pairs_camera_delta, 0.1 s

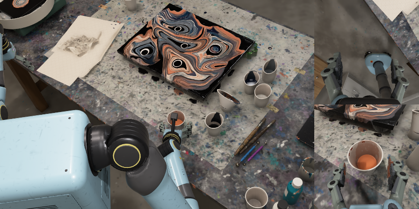R 78 85 1505, 16 -33 93, 99 8 -14, 92. L -567 -132 1512, 11 58 81, 99 -14 -4, 104. Camera 2124, -11 -58 -81

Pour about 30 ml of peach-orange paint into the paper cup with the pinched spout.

R: position x=-7 y=+4 z=-44 rotation rx=+0.1 ry=+0.1 rz=+0.0 grip=+2 | L: position x=+0 y=+0 z=+0 rotation rx=+0.0 ry=+0.0 rz=+0.0
